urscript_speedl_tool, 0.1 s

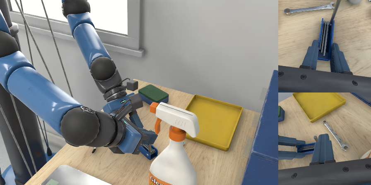R 34 504 557, 65 57 50, 61 0 -79, 0. L -2 577 639, 45 67 -59, -79 0 -61, 28. Camera 598, 1 55 83, 100 -1 0

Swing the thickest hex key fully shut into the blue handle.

speedl(in_tool([0.013, -0.045, 0.041, 0.00, 0.00, 0.00]), a=5) # right
rq_move(255) # right
speedl(in_tool([0.000, 0.000, 0.000, 0.00, 0.00, 0.00]), a=5) # left
rq_move(254) # left
